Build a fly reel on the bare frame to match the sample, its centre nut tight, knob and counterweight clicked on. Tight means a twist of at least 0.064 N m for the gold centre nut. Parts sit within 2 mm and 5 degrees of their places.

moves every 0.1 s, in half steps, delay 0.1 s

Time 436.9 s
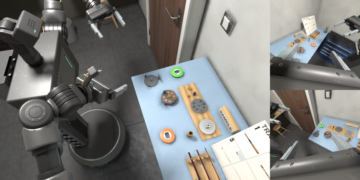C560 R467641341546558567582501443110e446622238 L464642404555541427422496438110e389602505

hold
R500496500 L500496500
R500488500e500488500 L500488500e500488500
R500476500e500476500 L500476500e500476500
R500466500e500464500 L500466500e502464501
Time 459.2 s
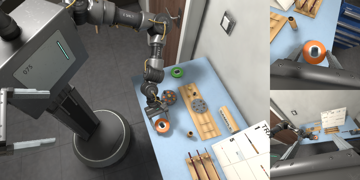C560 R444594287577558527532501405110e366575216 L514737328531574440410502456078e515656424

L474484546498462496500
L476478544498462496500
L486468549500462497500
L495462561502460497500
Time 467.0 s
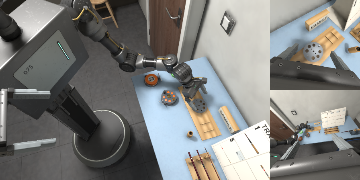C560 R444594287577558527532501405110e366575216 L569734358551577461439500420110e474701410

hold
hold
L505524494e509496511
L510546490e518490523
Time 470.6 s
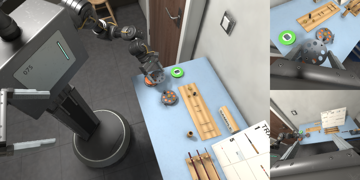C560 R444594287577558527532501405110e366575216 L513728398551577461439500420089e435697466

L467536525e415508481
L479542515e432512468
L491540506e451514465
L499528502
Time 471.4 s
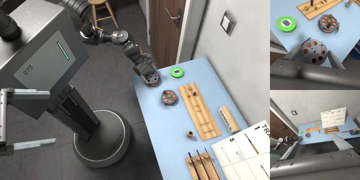C560 R444594287577558527532501405110e366575216 L505738404551577461440500420089e414699460

hold
L500500500
L500502500
L500506500
L500510500
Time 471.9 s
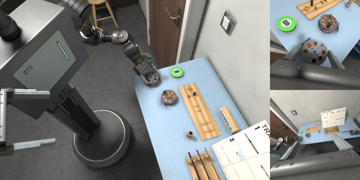C560 R444594287577558527532501405110e366575216 L505738404551577461440500420089e414699460

L500510500
L500510500
L500512500
L500512500
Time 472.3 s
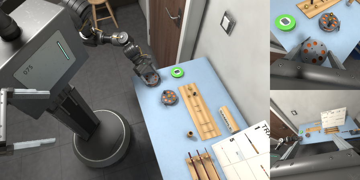C560 R444594287577558527532501405110e366575216 L505741404551577461440500420089e413700458

L500510500
L500506500
hold
hold
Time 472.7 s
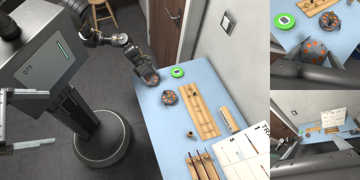C560 R444594287577558527532501405110e366575216 L505742404552576461440500420089e412700457

hold
L500500500500500500500
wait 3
L500500500500500500514
L500500500500500500509
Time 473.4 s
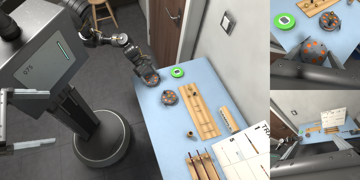C560 R444594287577558527532501405110e366575216 L505742404552576461440500420089e412700457

hold
hold
L503496500
L506476499500500503500
L516454495503498507500
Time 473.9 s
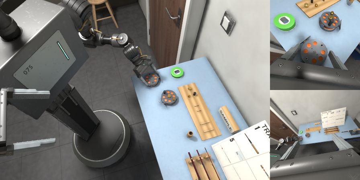C560 R444594287577558527532501405110e366575216 L505742404552576461440500420098e412700457

L538446485508496513500
L562452479510494520500
L579464476514492525500e757428538
L585478478516490526500e748404509
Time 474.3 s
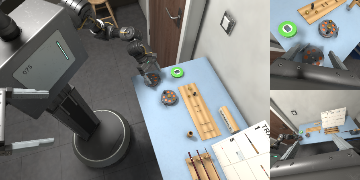C560 R443594287577558527532501405110e366575216 L512732400546582465442499419098e439696467

L584484479518490526500e719390488
L578486480516490526500e683386469
L575488482516492526500e649394455
L576494481516490526500e623406439
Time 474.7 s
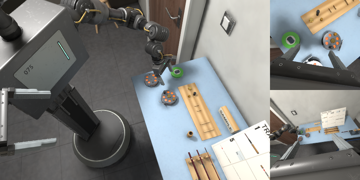C560 R444594287577558527532501405110e366574216 L529729395533592478448498415098e484675466

L581496477516490526500e608414423
L585500475516490526500e594424408
L583506474516490526500e577440393
L576516473515492523500e563448385
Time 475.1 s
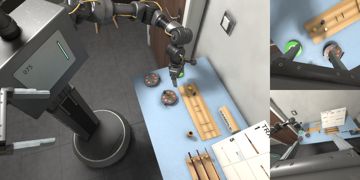C560 R444594287577558527532501405110e366575216 L545728391516598490455498411098e507657451

L566528476512492521500e550458380
L548538485509494514500e528480399
L527544493e514496433
L510534497e505504469
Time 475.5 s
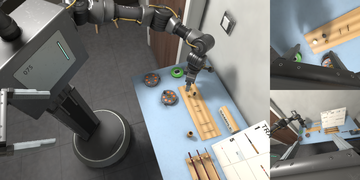C560 R444594287577558527532501405110e366575216 L559733387500600499460499408098e517649428

L503514500501500498500
hold
hold
hold
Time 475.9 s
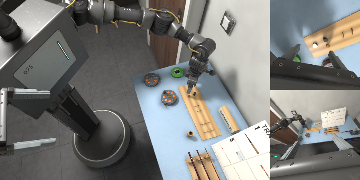C560 R444594287577558527532501405110e366575216 L561738387500600500461500408098e518649423

hold
L500502500
L500502500
hold
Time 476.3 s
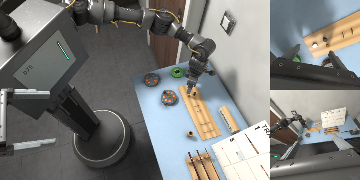C560 R444594287577558527532501405110e366575216 L561738387500600500460500408098e518649424

hold
hold
L500500497500500500460
L500500500500500500460
L500500500500500500460
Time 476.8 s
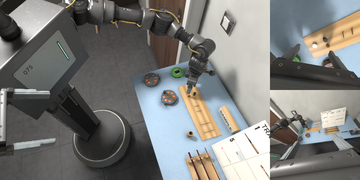C560 R444594287577558527532501405110e366575216 L561738386500600500460500408098e518650423

L500498500500500500460
L500498500500500500469
L500500500
hold
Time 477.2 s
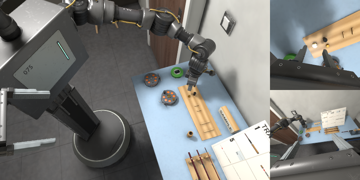C560 R444594287577558527532501405110e366575216 L561738386500600500460500408046e518649423

hold
L500506500
L499524502
L499540502
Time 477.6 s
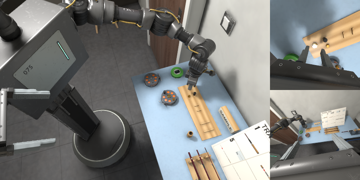C560 R444594287577558527532501405110e366575216 L561738386500600500460500408039e518650423

L500544500
L500536500
hold
L500504500
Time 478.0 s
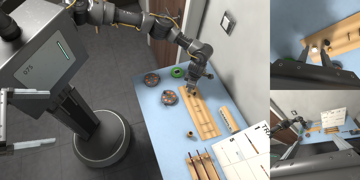C560 R444594287577558527532501405110e366575216 L561747386500600500460500408039e517654419

hold
hold
hold
hold
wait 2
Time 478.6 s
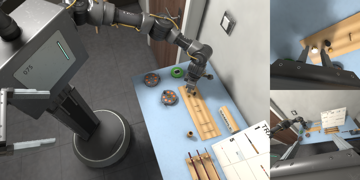C560 R444594287577558527532501405110e366575216 L561747386500600500460500408039e516654419

L500498503499500502460
hold
L500500500
hold
hold
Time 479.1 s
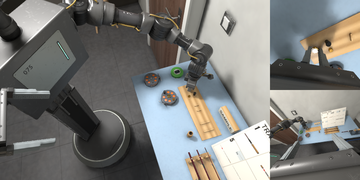C560 R444594287577558527532501405110e366575216 L561747387499600500460500408018e516654419

hold
L497490500
L493466503
L480444508501496498500
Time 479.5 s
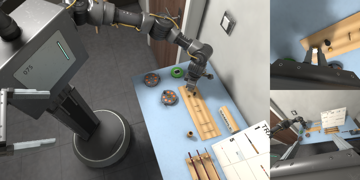C560 R444594287577558527532501405110e366575216 L560746386499600500460500408017e517653420

L454440516500490500500e501466577
L427448526500484500500e499456590
L408462532499482502500e496456588
L399476533499480502500e491458580
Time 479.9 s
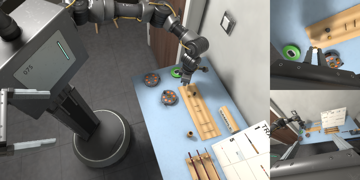C560 R444594287577558527533501405110e366575216 L550734390501600500468501405017e517647434

L394486534500478503500e490458569
L394490534500478503500e488466558
L398496532499478504500e483482554
L403500531499480502500e480496548
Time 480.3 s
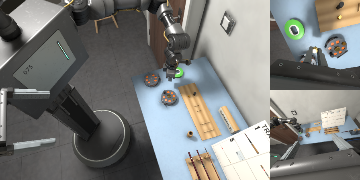C560 R444594287577558527532501405110e366575216 L528731397501600500482500402017e515639449

L409502530499482502500e481500540
L416504528500482503500e482506532
L425510525500484503500e484510525
L443520518500488500500
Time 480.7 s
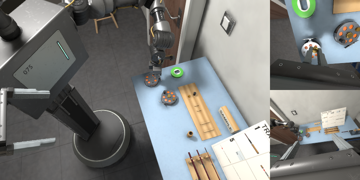C560 R444594287577558527533501405110e366575216 L510732403500600500496500400017e510639458

L463532510500492500500
L482534504
L496520502
L499506502
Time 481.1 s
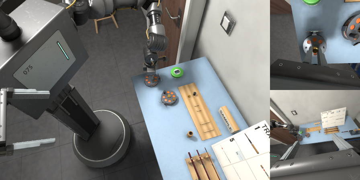C560 R444594287577558527532501405110e366575216 L503738405500600500501500400017e508642460

hold
hold
L500500500
L500502500
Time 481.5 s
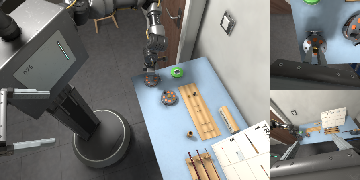C560 R444594287577558527532501405110e366575216 L503738405500600500500500400017e508643460

L500504500
L500508500
L500512500
L500512500
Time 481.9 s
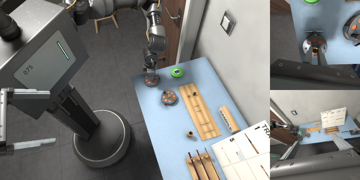C560 R444594287577558527532501405110e366575216 L503739405500600500500500400017e508643460

hold
L500500500
hold
hold
hold
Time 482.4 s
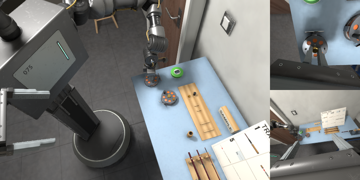C560 R444594287577558527532501405110e366575216 L503740405500600500500500400017e508644460

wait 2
L500502500500506500500
L500504500500514500500
L500504500500524500500
L500504500500538500500
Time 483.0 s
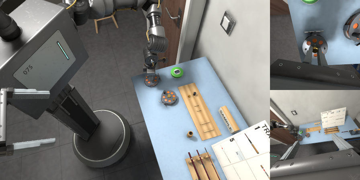C560 R444594287577558527532501405110e366575216 L503740405500600500496500400017e508644460

L500504500500570500500
L500504500500598500500
L500504500500616500500
L498504499500618500500
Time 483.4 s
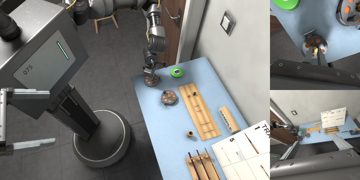C560 R444594287577558527532501405110e366575216 L503740405500600500452500412017e508644459

L498504499500618500500e505492496
L498504499500618500500
L498504499500618500500
L498504499500620500500
